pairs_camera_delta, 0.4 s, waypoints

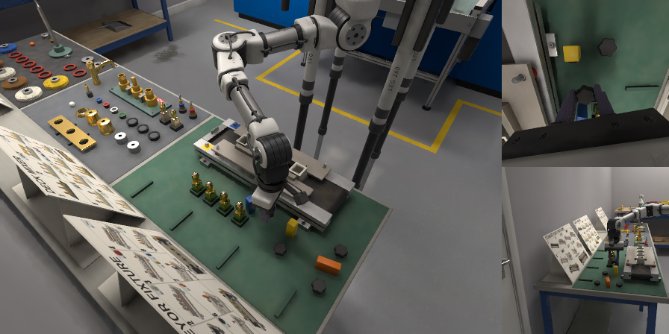R 46 120 776, 0 69 73, -46 65 -61, 32. Base. Camera 715, 0 -69 -73

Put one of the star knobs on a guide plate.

position x=+20 y=-44 z=-31 rotation rx=+0.1 ry=-12.7 rz=-13.9 grip=-32 | base forward=+0 left=+0 turn_left=+0.0
